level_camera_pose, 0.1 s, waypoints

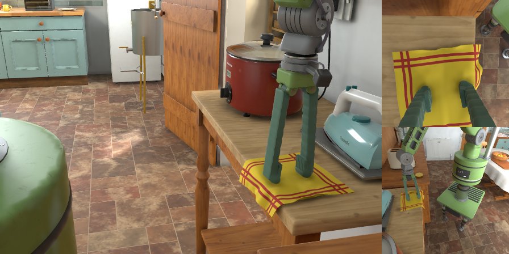R 210 386 747, 0 100 0, -94 0 -35, 56. Camera 1287, 0 36 93, 100 -1 0
R553596437500600500406500465056

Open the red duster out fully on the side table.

R553597437500600500416500446055
